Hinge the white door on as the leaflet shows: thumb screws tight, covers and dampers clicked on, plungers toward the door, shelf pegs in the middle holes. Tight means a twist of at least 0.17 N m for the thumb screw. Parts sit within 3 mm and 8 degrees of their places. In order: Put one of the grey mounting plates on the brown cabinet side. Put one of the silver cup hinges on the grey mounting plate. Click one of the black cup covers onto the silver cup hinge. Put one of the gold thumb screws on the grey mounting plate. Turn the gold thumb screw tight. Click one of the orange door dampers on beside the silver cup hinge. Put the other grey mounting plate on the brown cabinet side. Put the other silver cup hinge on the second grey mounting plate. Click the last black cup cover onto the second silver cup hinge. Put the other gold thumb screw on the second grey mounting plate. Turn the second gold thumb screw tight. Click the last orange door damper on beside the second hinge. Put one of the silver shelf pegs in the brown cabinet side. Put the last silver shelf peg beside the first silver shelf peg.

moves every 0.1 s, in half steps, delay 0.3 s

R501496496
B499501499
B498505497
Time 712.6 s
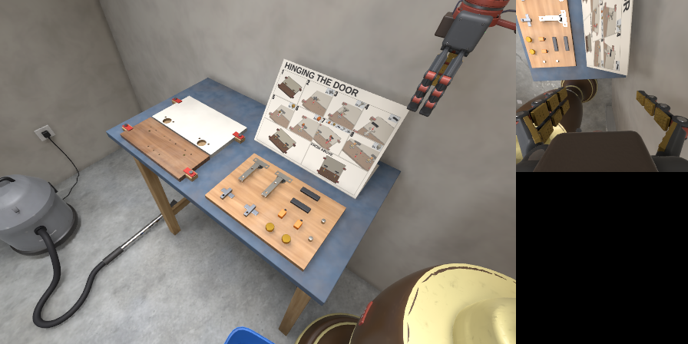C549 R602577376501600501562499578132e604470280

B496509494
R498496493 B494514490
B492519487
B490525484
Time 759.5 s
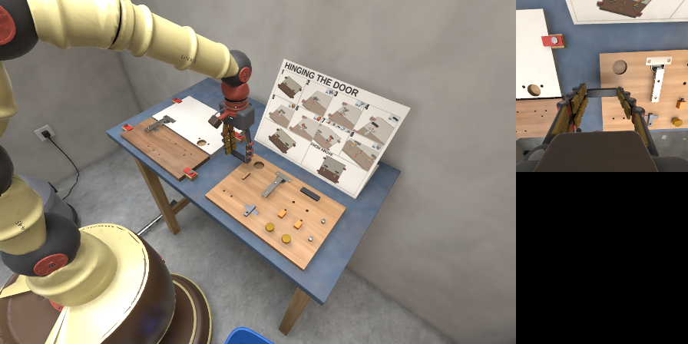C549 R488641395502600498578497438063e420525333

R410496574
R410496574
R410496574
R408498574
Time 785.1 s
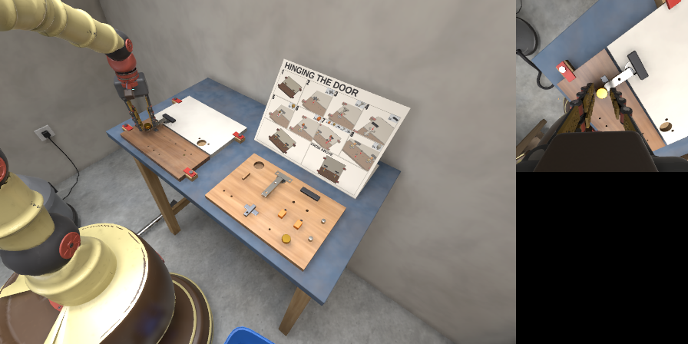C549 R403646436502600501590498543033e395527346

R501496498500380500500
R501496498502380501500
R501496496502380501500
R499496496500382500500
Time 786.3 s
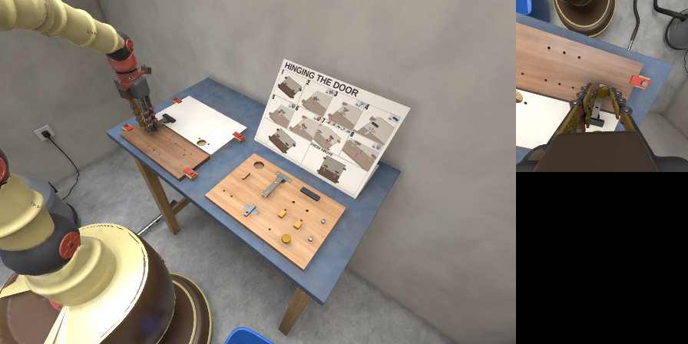C549 R402646439498600500405499530033e395527346

hold
hold
hold
hold
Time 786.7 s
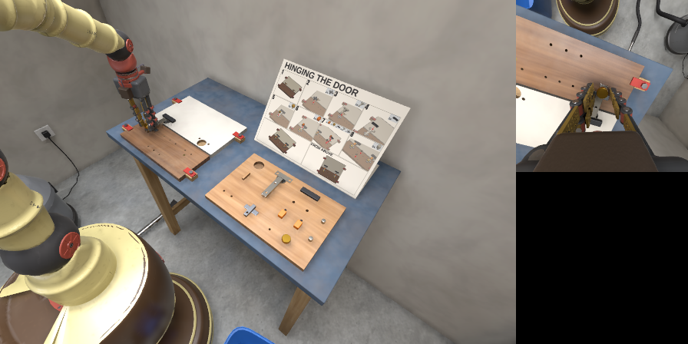C549 R402646439498600501404498527033e395527346

hold
hold
hold
hold
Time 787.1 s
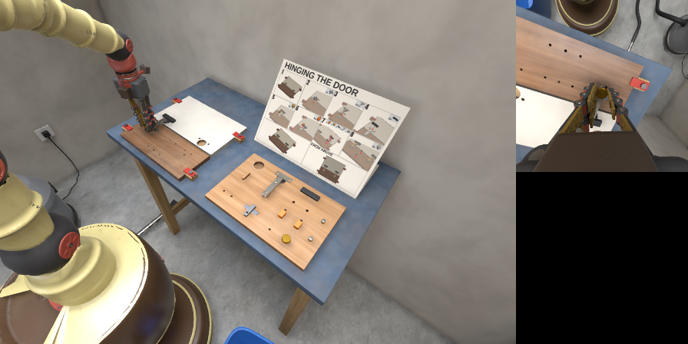C549 R402646439498600501404498528023e395527346

R503496499498546499500
R503496499498594499500
R503496497500618500500
R503496497501620498500
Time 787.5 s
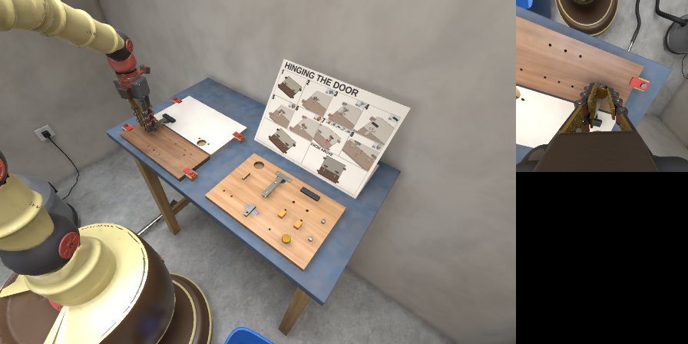C549 R402646439498600501404498528022e396527346

R503496497501622498500
R503496497500622500500
R503496497498620499500
R503496497498620499500
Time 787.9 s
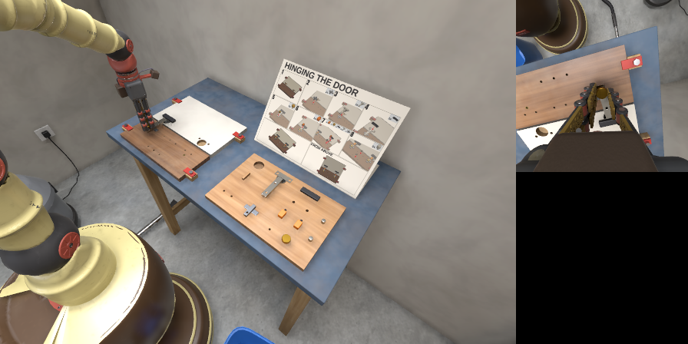C549 R403646439498600501445498584022e396527346

R504496495498622499500
R504496495498622499500
R502496494498620499500
R502496494498620499500
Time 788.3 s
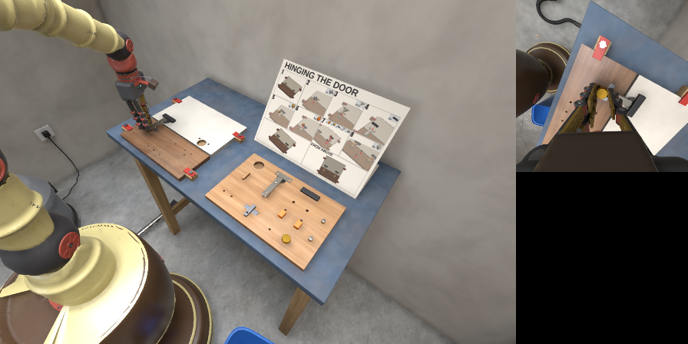C549 R403646438499600502526498597022e396527346

R502496494498622499500
R502496494500622500500
R502496494499620502500
R502496494499620502500
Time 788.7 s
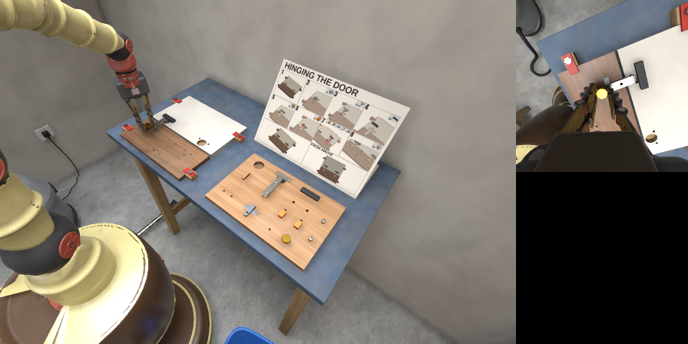C549 R403646436501600502589498546022e395527346

R501496496499622502500
R501496496500622500500
R501496496500620500500
R501496496499620502500
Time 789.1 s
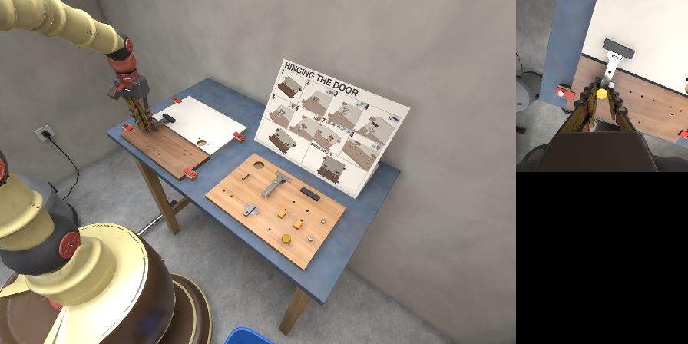C549 R402646436501600500593499464022e395527346

R501496496499620502500
R501496496500620500500
R501496496500620500500
R501496498500620500500
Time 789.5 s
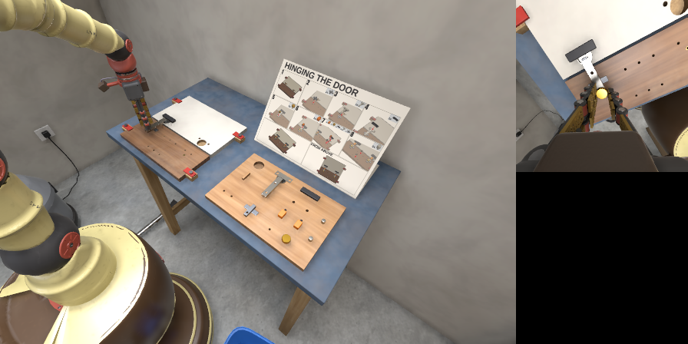C549 R401646436501600499536499407022e395527346

R501496498500620500500
R501498498500620500500
R501498498500620500500
R501498498500612500514
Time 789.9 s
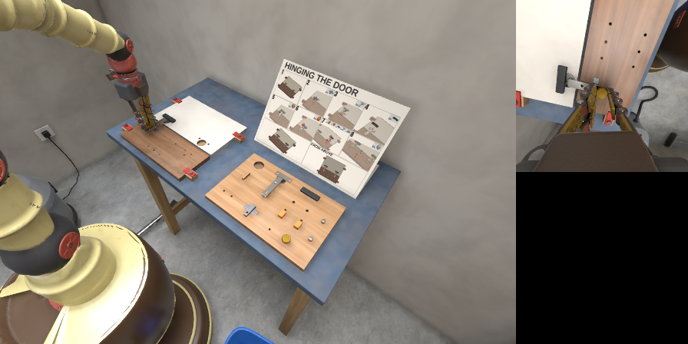C549 R401647437499600499454499411022e396527346

R501498498500572500511
R503498499500530500500
hold
R501496496
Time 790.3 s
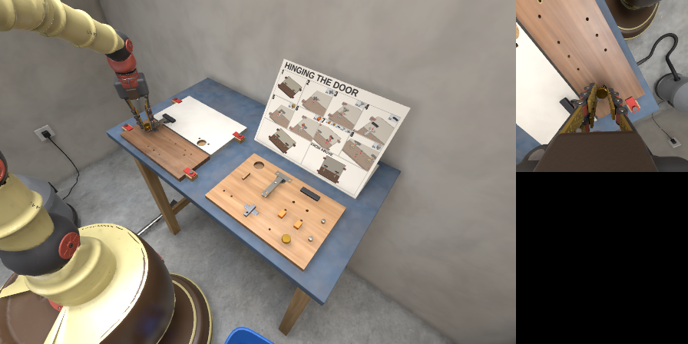C549 R401647438499600500404499473022e395527346

hold
R499496496500492500500
R499496497500452500500
R499496497500410500500
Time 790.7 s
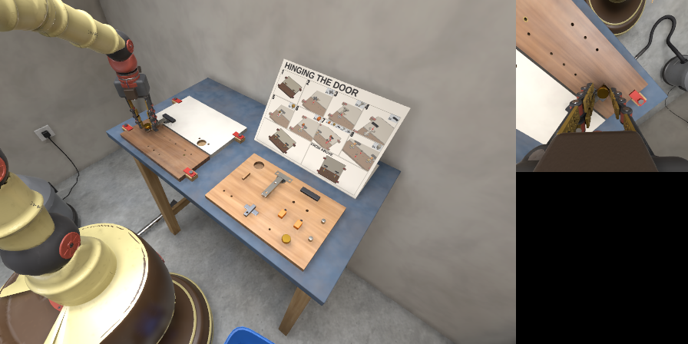C549 R402647439498600500401498486033e396527346

R499496497500386500500
R501496498500382500500
R501498498500380500500
R501498498500380500500
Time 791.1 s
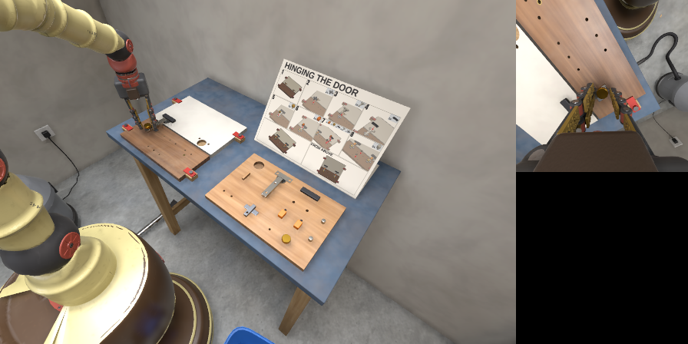C549 R401647438499600499410499457033e395527346

R501498496500380500500
R501496496500382500500
R501496496500382500500
R501496498500380500500
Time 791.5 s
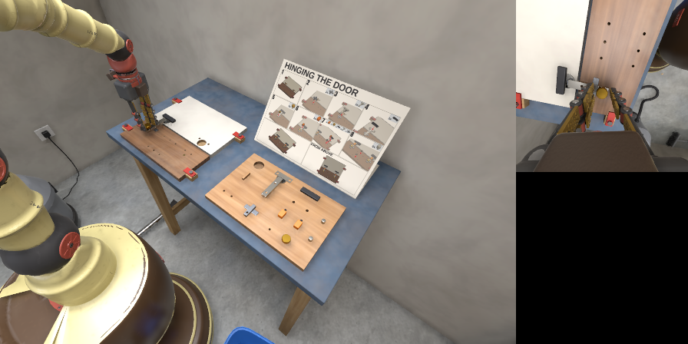C549 R401647437500600498471498404033e395527346

R501496498500380500500
R501496498500382500500
R499496496500382500500
R499496496500380500500
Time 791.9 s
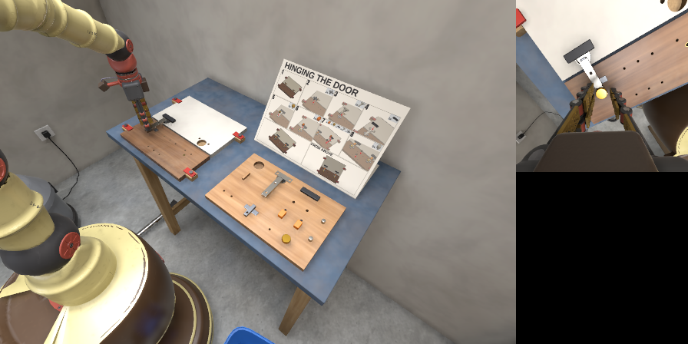C549 R401647436501600499552498414033e395527346

R501496498500380500500
R501498498500380500500
R501498498500382500500
R499496496500382500500
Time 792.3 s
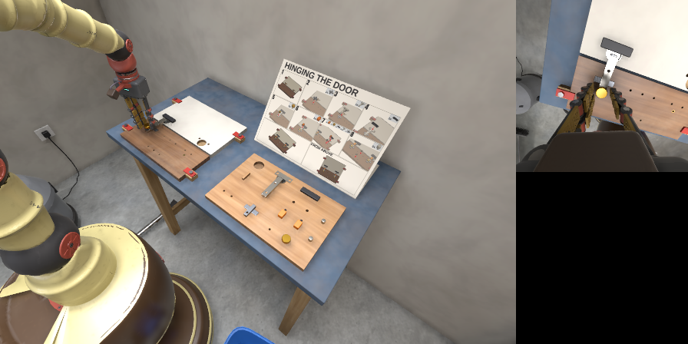C549 R403647435502600500598498481033e395527346

R501494498502380501500
R501496498502380501500
R501498498500382500500
R501498496500382500500
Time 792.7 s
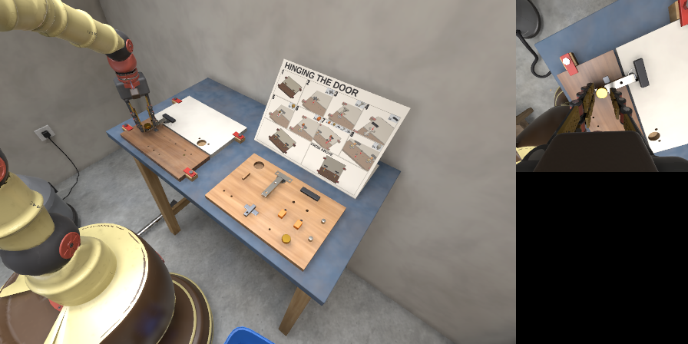C549 R404647436501600501580499560033e395527346

R501496498500380500500
R501496496500380500500
R499496497500380500500
R499496497502382501500
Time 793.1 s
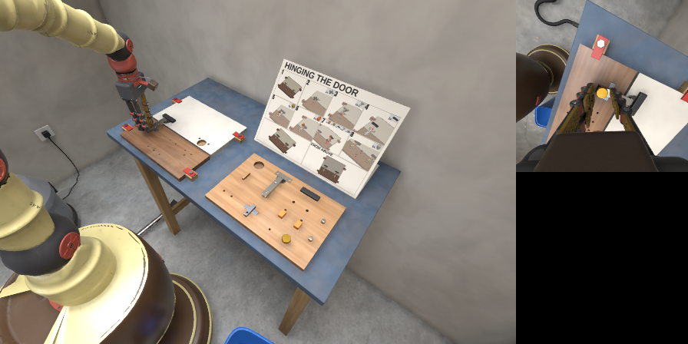C549 R404647438500600501509499600033e395527346

R499496497502382501500
R501496496500388500500
R501498496500426500500
hold
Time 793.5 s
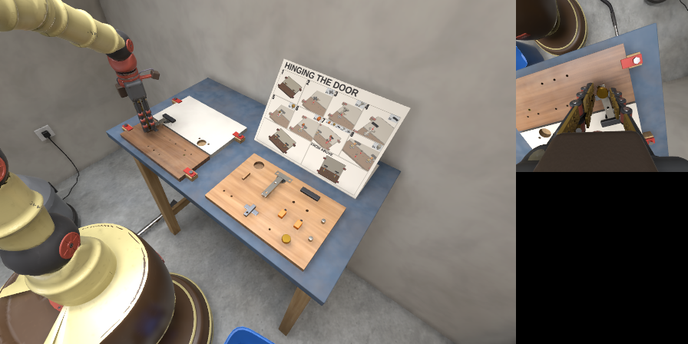C549 R403647439498600501432498573033e395527346

hold
R501496498500500500467
hold
hold
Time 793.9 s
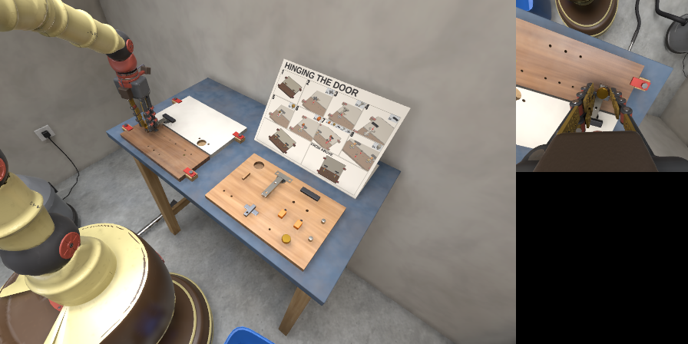C549 R402647439498600500404498529033e396527346

hold
hold
hold
hold
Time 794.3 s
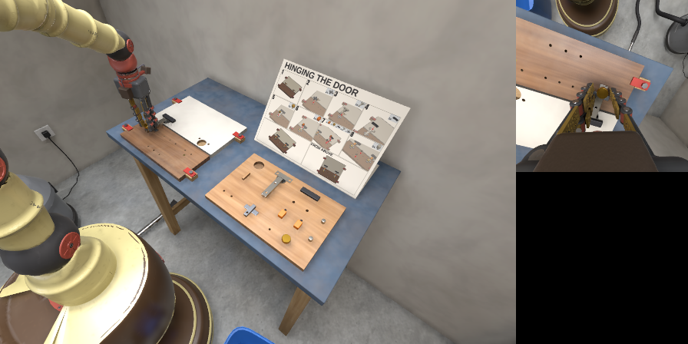C549 R402647439498600500404498529032e396527346

hold
hold
hold
hold
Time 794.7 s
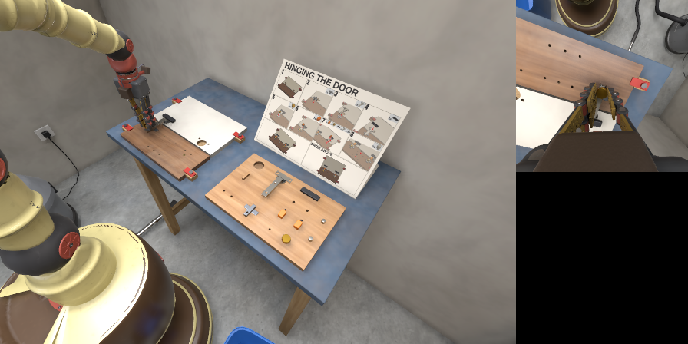C549 R402647439498600500404498529023e396527346

hold
R501496496501546498500
R501496496501594498500
R501496496500618500500
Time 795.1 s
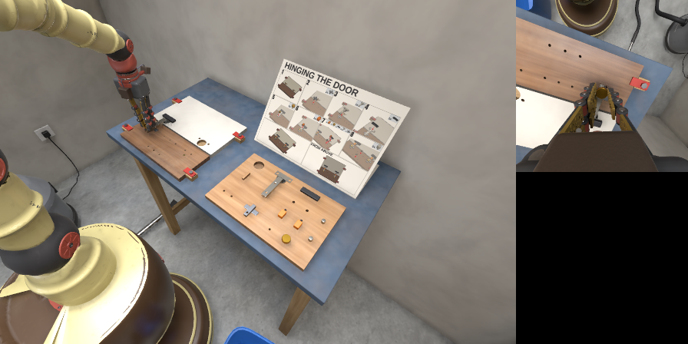C549 R402647439498600500404498529022e396527346

R503496497500620500500
R501496496500620500500
R501496496500620500500
R501496496500620500500
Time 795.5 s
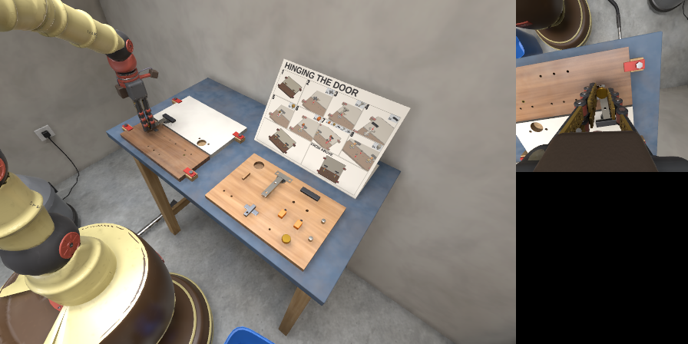C549 R403647439498600501438498578022e395527346

R501496496500620500500
R501494496500620500500
R501494496500620500500
R501496496500620500500
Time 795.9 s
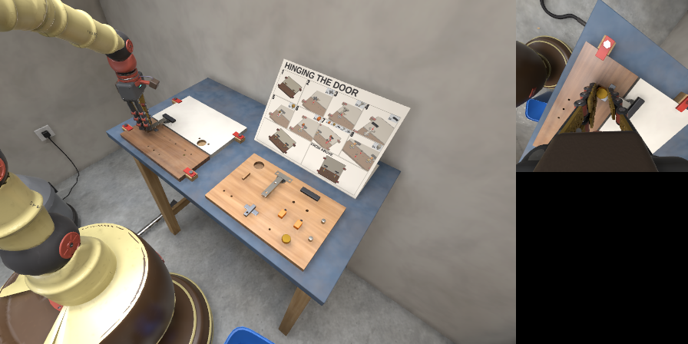C549 R404647438500600502517498599022e395527346

R501496496500620500500
R501496496500620500500
R501496496500620500500
R501496496500620500500
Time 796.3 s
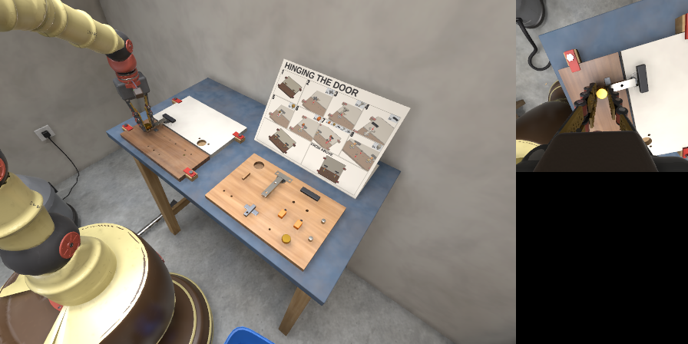C549 R403647436501600501585498553022e395527346

R501496496500620500500
R501496496500620500500
R501496496500618500500
R501496496500618500500
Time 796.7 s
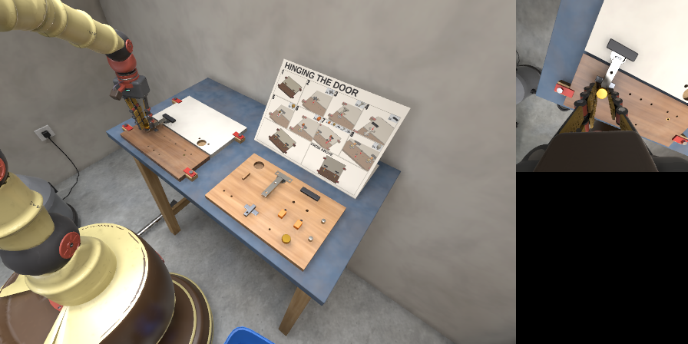C549 R402647436502600500596498472022e395527346

R501496496500620500500
R501494496500620500500
R501494496500620500500
R501494496500620500500
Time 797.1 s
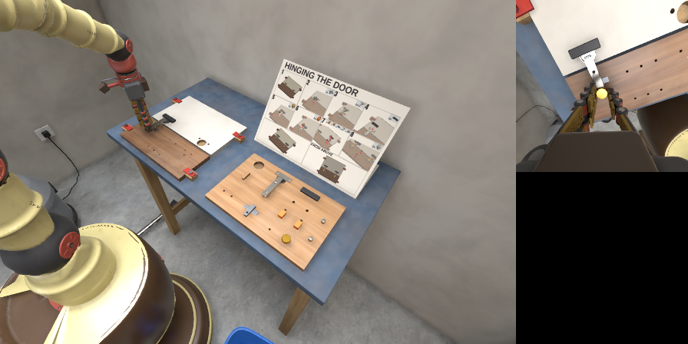C549 R401647436501600499544498410022e395527346

R501494496500620500500
R501494496500620500500
R501494496500620500500
R503494497500620500500
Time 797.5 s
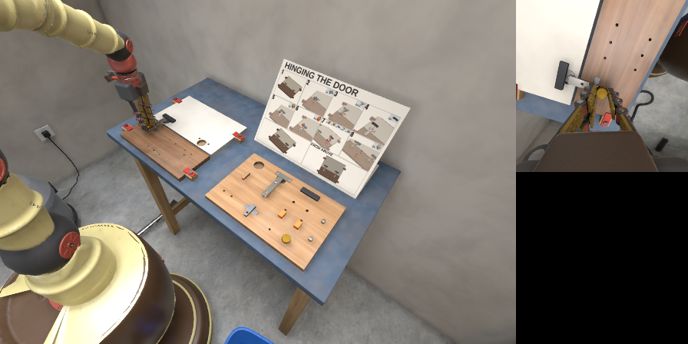C549 R401647437500600498463498407022e395527346

R503494497500612500515
R503494497500572500511
R501494496500530500500
hold
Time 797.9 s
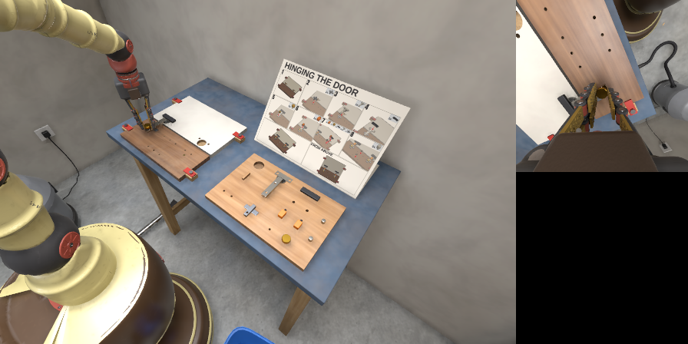C549 R401647438498600499406498465022e395527346

hold
hold
R501498498500492500500
R501498498500452500500
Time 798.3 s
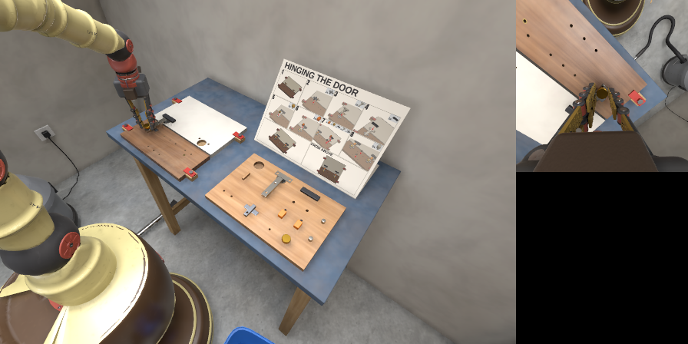C549 R401647438498600499401498487029e395527346

R501498498500410500500
R499496497500386500500
R499496497502382501500
R501496498502380501500
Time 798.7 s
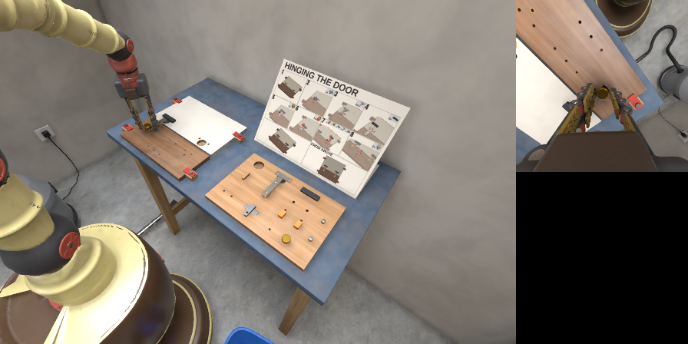C549 R401647438498600499406498467034e396527346

R501498496500380500500
R501498496500380500500
R501496498500380500500
R501496498500380500500
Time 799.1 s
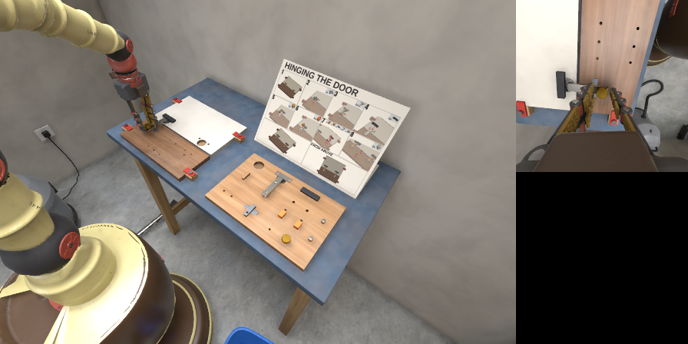C549 R401647437499600499461499408034e395527346

R501496498500380500500
R499498496500382500500
R501496498502382501500
R501496498502380501500
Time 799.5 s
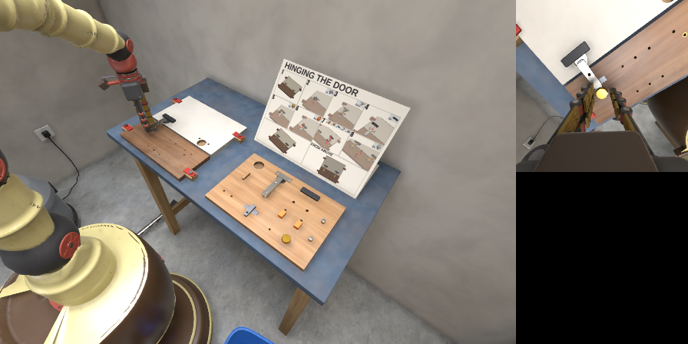C549 R401647436501600499542498409034e395527346

R501496498500380500500
R499496496501380498500
R499496497501382498500
R501496498500382500500
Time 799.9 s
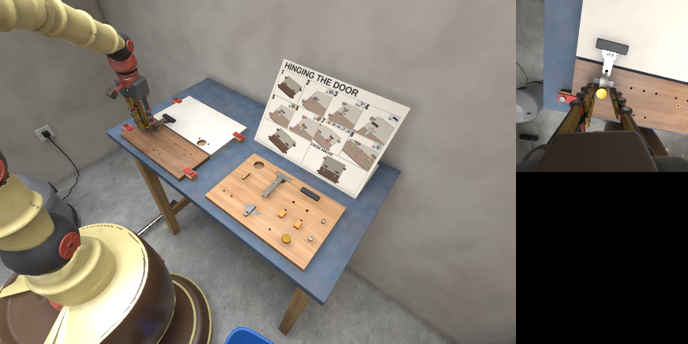C549 R403647436501600500596499471034e396527346

R501498498500380500500
R501498498500380500500
R501496496500380500500
R501496496500380500500
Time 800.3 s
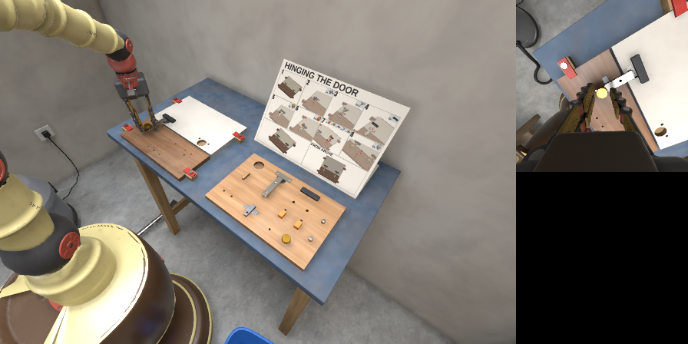C549 R403647436501600501586499551034e395527346

R501496498500380500500
R499496497500382500500
R499496497502382501500
R501496498502380501500
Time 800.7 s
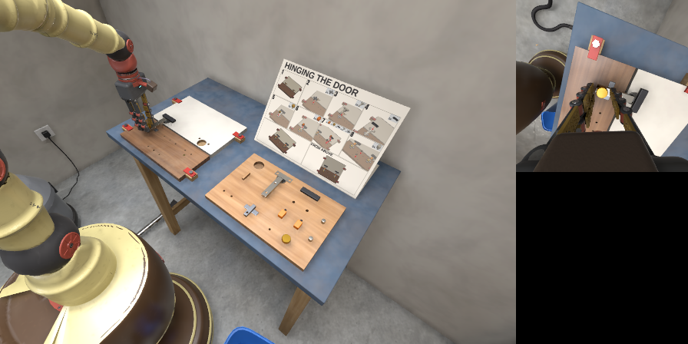C549 R404647437500600501519499598034e396527346

R501496496500380500500
R501496496500380500500
R499498497500388500500
R501498498502428501500
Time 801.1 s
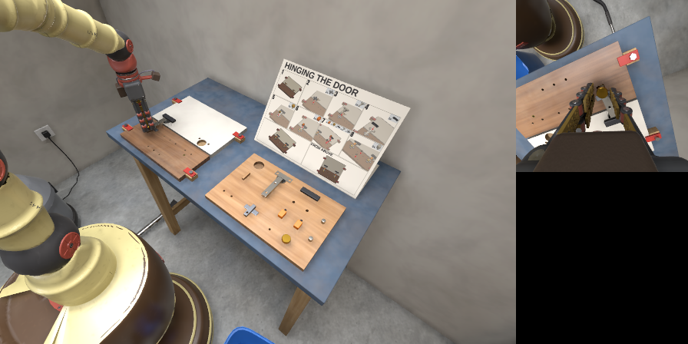C549 R403647439499600501440498580034e395527346

R501496498500470500500
R501496496
R499496497500500500467
hold
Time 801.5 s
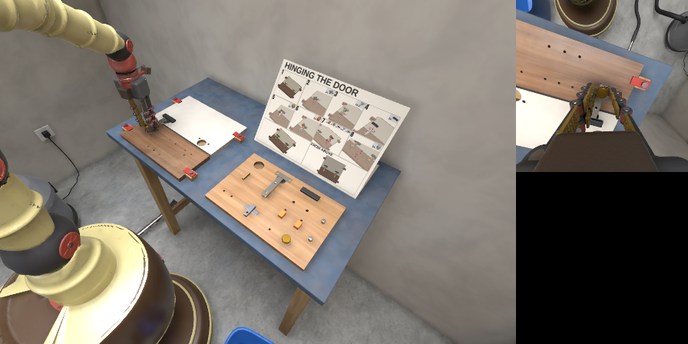C549 R402647439498600500404498529034e395527346

hold
hold
hold
hold
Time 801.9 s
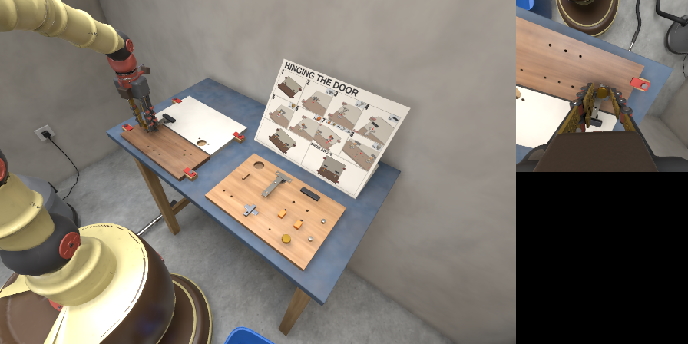C549 R402647439498600500404498528033e395527346

hold
hold
hold
hold
